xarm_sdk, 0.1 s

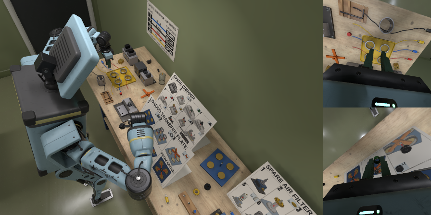R 324 -269 132, 1 0 -100, 39 92 0, 19. L 403 342 173, 1 0 -100, -1 100 0, 21. Base. Camera 77 -789 1170, 36 50 -79, 86 -51 6
right.set_servo_cartesian([324.3, -268.5, 131.5, 179.9, 0.4, 157.0])
right.set_gripper_position(146)
left.set_servo_cartesian([402.7, 341.8, 173.1, 179.9, 0.5, -179.7])
left.set_gripper_position(163)
base.move(0.0, 0.0, 0.0)

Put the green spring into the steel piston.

right.set_servo_cartesian([333.9, -206.2, 131.5, 179.5, 0.2, 159.5])
right.set_gripper_position(100)
left.set_servo_cartesian([402.6, 342.1, 173.3, 179.9, 0.6, -179.7])
base.move(0.0, -0.1, 0.0)
